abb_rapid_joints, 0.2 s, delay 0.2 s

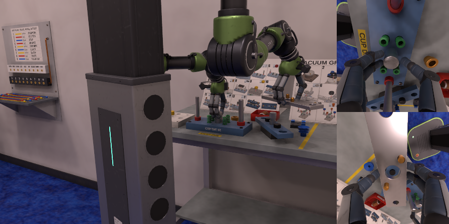R joints -15 -11 115 -21 -71 -146, 444 -161 162, -1 1 -100, -95 30 1, 51, tips 0 -34 145, 12 34 146, -12 34 146. L joints -20 -15 103 -27 -57 -134, 416 144 71, 0 0 -100, 96 29 0, 36, tips 0 26 145, 12 -27 147, -12 -27 147. Torso joints 834. Base. Camera -558 -728 387, 61 76 -23, 77 -63 -5
T_ROB_R: MoveAbsJ [-15.1,-10.9,114.9,-21.1,-70.6,-146.2], vmax, fine, tool0;
T_ROB_R: g_MoveTo 51.0;
T_ROB_R: Set_thumb [0.0,-34.5,145.2];
T_ROB_R: Set_index [11.5,33.6,146.2];
T_ROB_R: Set_middle [-11.5,33.6,146.3];
T_ROB_L: MoveAbsJ [-20.1,-14.6,102.7,-27.4,-57.1,-134.1], vmax, fine, tool0;
T_ROB_L: g_MoveTo 35.5;
T_ROB_L: Set_thumb [0.0,26.0,145.1];
T_ROB_L: Set_index [11.5,-26.5,146.5];
T_ROB_L: Set_middle [-11.5,-26.7,146.7];
Set_torso [834.5];
Set_base [0.0,0.0,0.0];

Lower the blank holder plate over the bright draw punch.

T_ROB_R: MoveAbsJ [-15.1,-10.9,115.5,-21.1,-71.1,-146.3], vmax, fine, tool0;
T_ROB_R: g_MoveTo 36.2;
T_ROB_R: Set_thumb [0.0,6.3,129.8];
T_ROB_R: Set_index [11.5,-1.6,132.5];
T_ROB_R: Set_middle [-11.5,-0.7,133.6];
T_ROB_L: MoveAbsJ [-20.2,-14.8,102.7,-27.6,-57.0,-133.9], vmax, fine, tool0;
T_ROB_L: g_MoveTo 65.9;
T_ROB_L: Set_thumb [0.0,42.0,145.1];
T_ROB_L: Set_index [11.5,-40.8,146.6];
T_ROB_L: Set_middle [-11.5,-41.6,146.6];
Set_base [-0.2,-0.1,0.0];
